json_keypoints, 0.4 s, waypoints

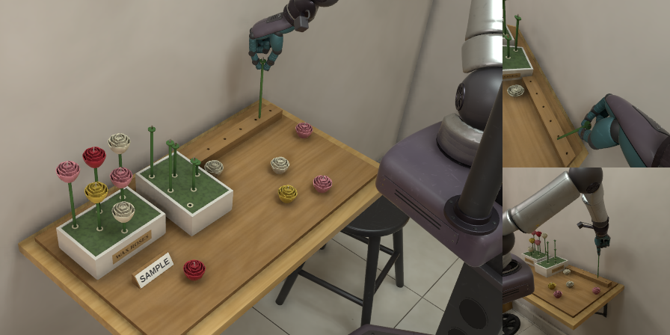R 594 78 976, 0 0 -100, 77 64 0, 0, tips 15 39 124, 16 56 125, 6 44 66, -10 41 59, -22 41 53. Base. Camera -476 985 1848, 58 -49 -65, -59 -80 7
{"arm": {"points": [593.6, 78.6, 1096.5, 586.4, 72.0, 976.4, 601.8, 84.8, 976.5], "thumb": [15.0, 39.4, 124.1], "index": [16.4, 56.4, 124.9], "middle": [6.3, 43.7, 66.3], "ring": [-10.3, 41.5, 58.7], "little": [-21.6, 40.6, 53.4]}, "base": [0.0, 0.0, 0.000]}

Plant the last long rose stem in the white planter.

{"arm": {"points": [523.3, 196.5, 1192.3, 516.0, 189.9, 1072.3, 531.3, 202.7, 1072.3], "thumb": [16.1, 44.8, 122.3], "index": [17.2, 51.4, 123.2], "middle": [6.3, 43.7, 66.1], "ring": [-10.6, 41.7, 58.4], "little": [-20.9, 40.5, 54.1]}}
